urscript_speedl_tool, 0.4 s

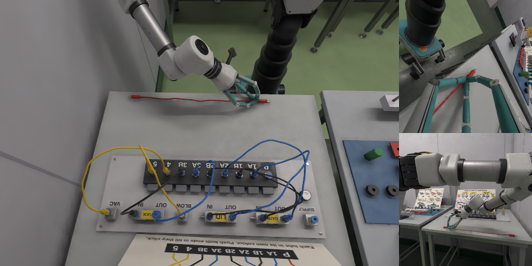R 185 640 438, 72 69 -3, 30 -35 -89, 0, tips 0 -4 200, 3 4 200, -4 6 201. Base. Camera 654, -1 90 43, 100 1 0

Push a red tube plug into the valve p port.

speedl(in_tool([0.030, 0.015, -0.037, 0.00, 0.00, 0.00]), a=5)
rq_move(246)
set_thumb([0.000, -0.014, 0.007])
set_index([0.020, 0.013, 0.013])
set_middle([-0.021, 0.013, 0.014])
set_base([0.000, 0.000, 0.000])
